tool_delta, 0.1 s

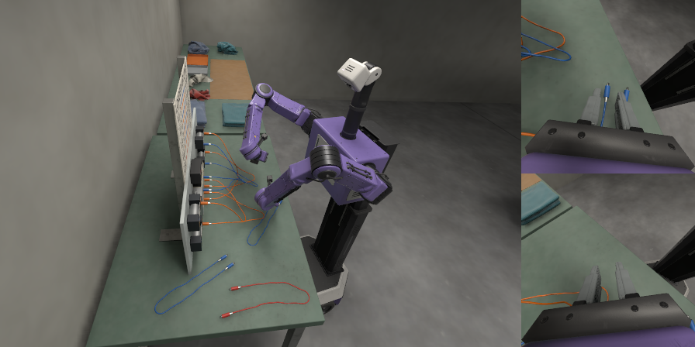R 74 810 1111, 32 67 67, 91 0 -42, 28. L 129 909 919, 21 67 71, 96 0 -28, 28. Base. Camera 954, 5 64 77, 100 -8 0

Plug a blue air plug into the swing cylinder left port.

R500500500 L498499525500500500500 B500500500
